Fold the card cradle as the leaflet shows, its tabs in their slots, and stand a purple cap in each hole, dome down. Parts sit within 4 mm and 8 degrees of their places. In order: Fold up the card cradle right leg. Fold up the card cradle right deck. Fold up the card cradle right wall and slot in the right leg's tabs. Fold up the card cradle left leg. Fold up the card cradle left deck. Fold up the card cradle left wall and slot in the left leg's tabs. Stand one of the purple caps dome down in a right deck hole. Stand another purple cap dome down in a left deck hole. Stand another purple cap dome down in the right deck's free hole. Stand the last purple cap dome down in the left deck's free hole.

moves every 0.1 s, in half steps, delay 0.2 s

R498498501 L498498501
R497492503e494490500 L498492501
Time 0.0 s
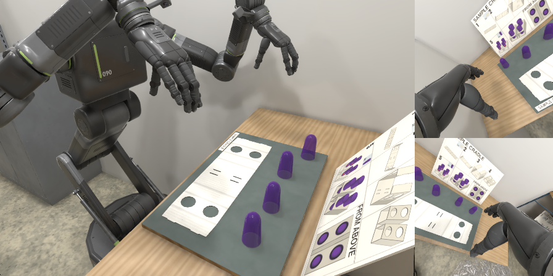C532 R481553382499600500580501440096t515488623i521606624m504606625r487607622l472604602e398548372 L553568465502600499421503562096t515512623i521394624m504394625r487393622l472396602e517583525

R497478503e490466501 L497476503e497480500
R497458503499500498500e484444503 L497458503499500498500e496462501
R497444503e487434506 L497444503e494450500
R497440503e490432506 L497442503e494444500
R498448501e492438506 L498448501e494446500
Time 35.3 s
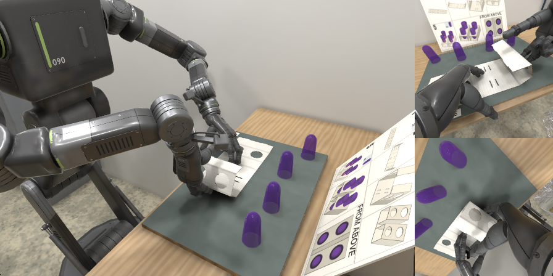C532 R500604387546550574474587458096t515488623i524606624m506606626r490540566l479539560e409564344 L505620416479586454415507553096t515512623i524395624m506394625r490460566l479461560e484573530

R513490518
R506494508
R498498497i501498500
R490504485i500497500
R488512479i500497501
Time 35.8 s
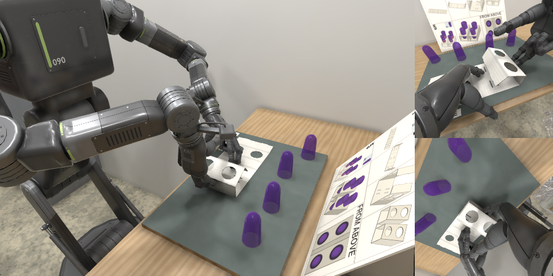C532 R502602390546550574474587458096t515488623i524605624m506606625r490540566l479539560e412563345 L505620416479586454415508553096t515512623i524395624m506394625r490460566l479461560e484573530

R489516481i500496502
R491518484i500494502m500501500
R493516490i500495501
R493514490
R488508482i499500500e484510494
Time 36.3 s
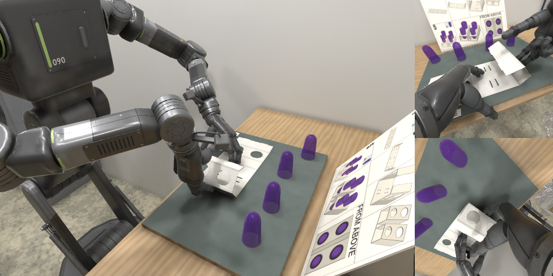C532 R500606386546549574474587458096t515488623i524599626m507606626r490540566l479539560e408565344 L505620416479586454415507553096t515512623i524395624m506394625r490460566l479461560e484573530

R481502469i500505499
R478498464i500507499
R478496469
R486498480
hold
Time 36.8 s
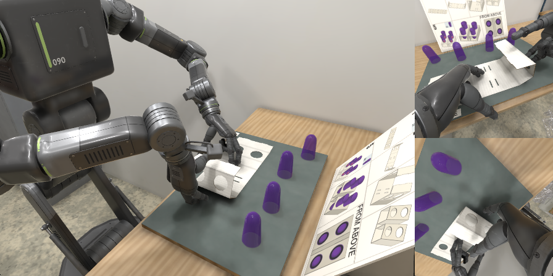C532 R495607380546549574474587458096t515488623i524604625m507606626r490540566l479539560e403566340 L505620416479586454415508553096t515512623i524395624m506394625r490460566l479461560e484573530

Ri500502499
hold
hold
R503498501485502510500
R505494504472502519500
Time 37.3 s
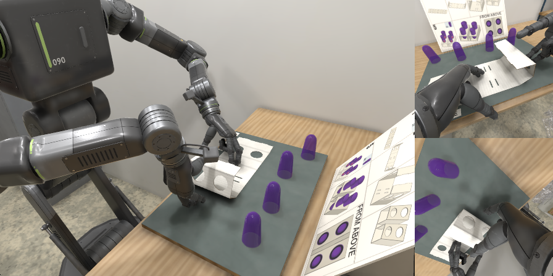C532 R495607379546549574474587458096t515488623i523602626m507606626r490540566l479539560e402566340 L505620416479586454415507553096t515512623i524395624m506394625r490460566l479461560e484573530

R508492509463500523500
R507494510461500524500
R508494512461500524500
R507494510464500525500
R503502505467500523500
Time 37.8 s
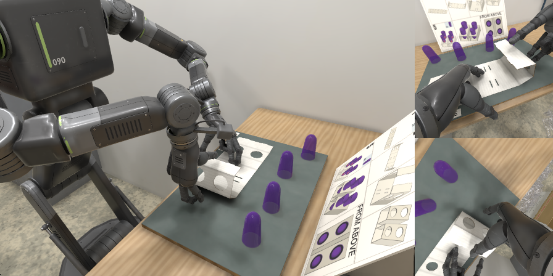C532 R496606381535576555460565436096t515488623i523602626m507606626r490540566l479539560e416557346 L505620416479586454415508553096t515512623i524395624m506394625r490460566l479461560e484573530

R500510500471500518500
R500518500479500512500
R502520503485500510500
R503522505488500508500
R503522505492500506500
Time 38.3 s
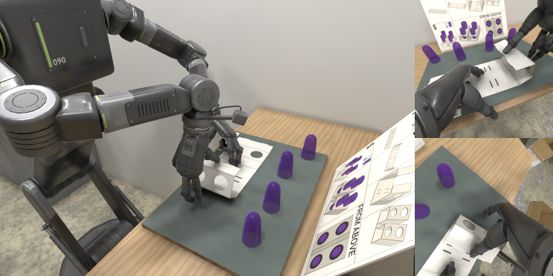C532 R497610382523590536452543424096t515488623i523602626m507606626r490540566l479539560e426554355 L505620416479586454415508553096t515512623i524395624m506394625r490460566l479461560e484573530

hold
R499504498
R497482492508500494500
R495466489516500489500
R495464489521500485500 Lm494507503
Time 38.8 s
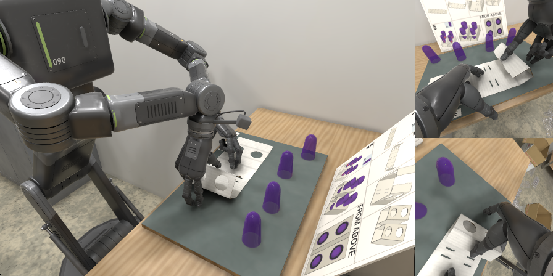C532 R497612382521592534451540423096t515488623i523602626m507606626r490540566l479539560e427554357 L505620416479586454415508553096t515512623i524395624m507394625r490460566l479461560e484573530

R497478495526500485500
R493492493531500481500
R488502482537500477500
R485506474541500474500 Lm494507501
R485506474539500476500
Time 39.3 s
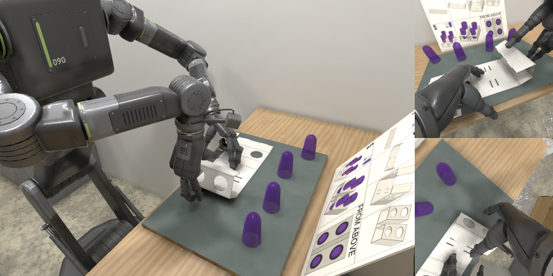C532 R496606380534577554459564435096t515488623i523602626m507606626r490540566l479539560e416557345 L505620416479586454415508553096t515512623i524395624m506394626r490460566l479461560e484573530

R490502482525500483500
hold
hold
Lm495506502
R500500500
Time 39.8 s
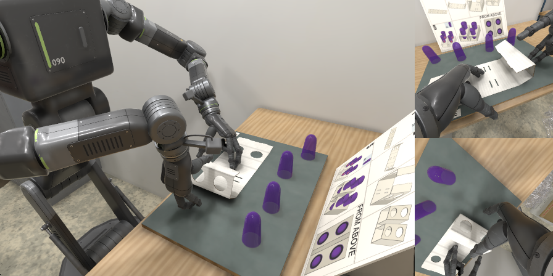C532 R494607377543561567468579449096t515488623i523602626m507606626r490540566l479539560e406561340 L505620416479586454415508553096t515512623i524395624m506394625r490460566l479461560e484573530

R497502495502500499500t500505502i500497500m500495500 Lm495506502
R494508487505500497500t500511502i500491500m500489500
R489512481508500494500t500511501m500489500 Lm496507502
R488512479510500493500t500512500i500495498m500489500
R490512482510500493500t500510500i500494499m500488500
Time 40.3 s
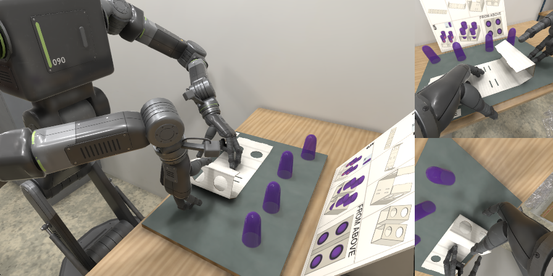C532 R493608375544558569469581451082t515497625i523593627m507597625r490540566l479539560e403563339 L505620416479586454415508553096t515512623i524395624m506393625r490460566l479461560e484573530

R491516484511500495500t500511500i500490500m500488500
R495518489508500494500t500512500i500488500m500488500
R499520496507500495500t500510500i500489500m500488500
R503518505505500497500t500509500i500495500m500495500
R507514510t500502500i500495500m500496500
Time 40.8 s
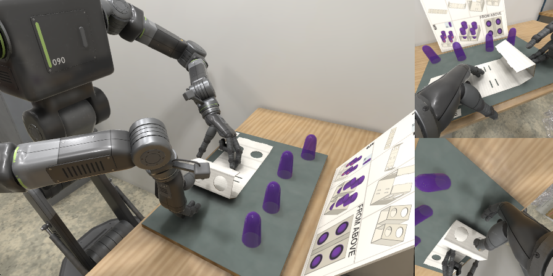C532 R491612372547550573474586457049t515514625i523579625m507578626r490540566l479539560e397566337 L505620416479586454415508553096t515512623i524395624m506394625r490460566l479461560e484573530

R512510518t500503500
R522506531t500501499m500497499
R527506542t500508499i500496500m500496499r500500498l500500498
R532506546498500501500t500501500i500499500m500501500r500501500l500499500 Lm496507501
R527500539492500506500m500503501r500500501l500500501
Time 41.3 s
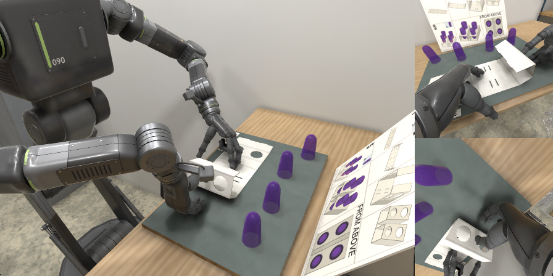C532 R495614378547549574474587458037t515520624i523574626m506572624r490540566l479539559e402568341 L505620416479586454415508553096t515512623i524395624m506393625r490460566l479461560e484573530

R520490530482500513500r500500501l500500501
R516482523474500518500t500498500m500505501 Lm495507502
R516480523467500523500m500501500
R514480524463500523500
R514484524463500523500m500499500
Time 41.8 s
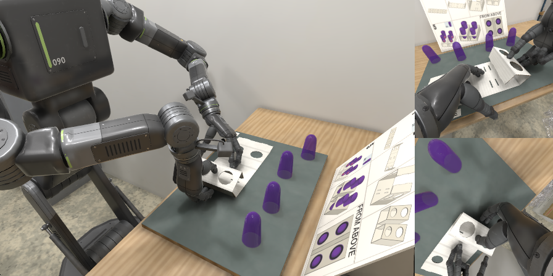C532 R500612385540566564465575445040t515520624i523573626m506575625r490540566l478539560e415562347 L505620416479586454415507553096t515512623i524395624m506393625r490460566l479461560e484573530

R515490521468500520500
R513494518473500517500 Lm495507503
R509496513480500514500t500501500i501499500m500499500
R506498508487500509500
R503498505492500506500
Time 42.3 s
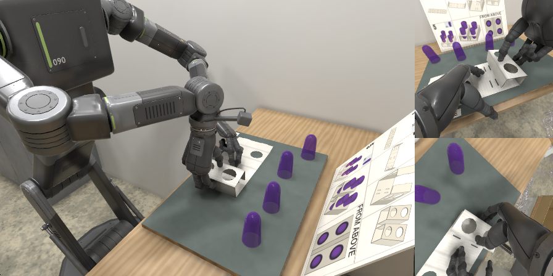C532 R503611390527586544454552428041t515519624i524575626m506575626r490540566l478539560e429555359 L505620416479586454415507553096t515512623i524395624m507394625r490460566l479461560e484573530

Ri500498499m500498499
hold
R501500497500500500500
hold
Rm499498500
Ri499499500
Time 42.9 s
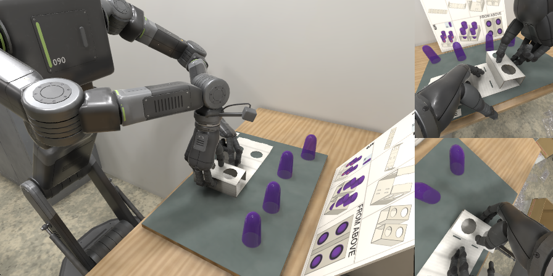C532 R503611391525588540453547426039t515520624i524574625m506574625r490540566l478539560e431554362 L505620416479586454415508553096t515512623i524395624m507394626r490460566l479461560e484573530

hold
R500502500
R498504501 Lm494507501
R498504501m501499500
hold
R499502498
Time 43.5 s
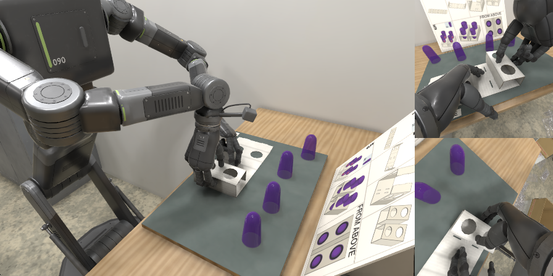C532 R503611391525588540453547425038t515520624i523573625m506573625r490540566l478539560e431554362 L505620416479586454415508553096t515512623i524395624m506394625r490460566l479461560e484573530

hold
Ri500499501
Ri500500501
Rm500501500
Lm494507502
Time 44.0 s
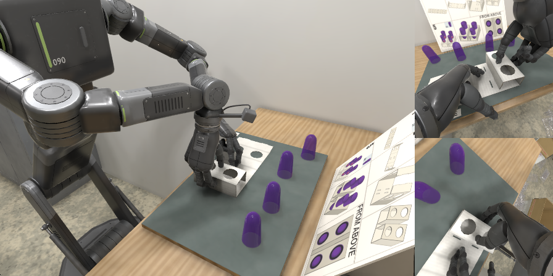C532 R503612391525588540453547426038t515520624i523573626m507573625r490540566l478539560e431554362 L505620416479586454415507553096t515512623i524395624m506394625r490460566l479461560e484573530

Ri501500499
hold
Lm494507503
hold
R501502497
R501506497i499500500
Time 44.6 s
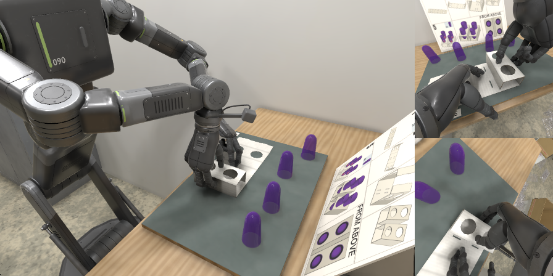C532 R503612391525588540453547426039t515520624i524574625m507574625r490540566l478539560e431554362 L505620416479586454415508553096t515512623i524395624m506394626r490460566l479461560e484573530

R499508498
R499508498e498510504
Re498510504 Lm495507501
hold
hold
